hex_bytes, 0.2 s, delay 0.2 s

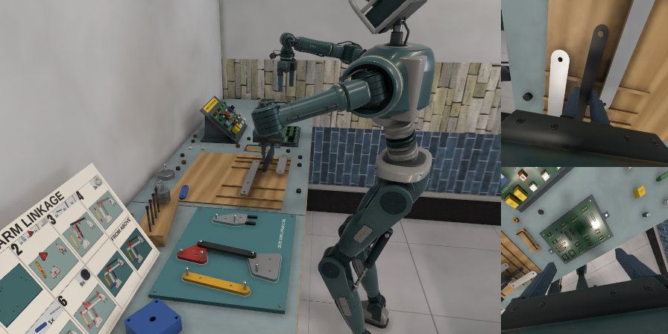R 163 412 1789, 0 100 0, 49 0 87, 110. L 61 601 1379, 1 100 1, -98 0 18, 19. Base. Camera 652, 0 42 91, 100 1 0

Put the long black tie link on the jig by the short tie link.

800800800800800800000A3D87D7E680E80A82CE54800800800
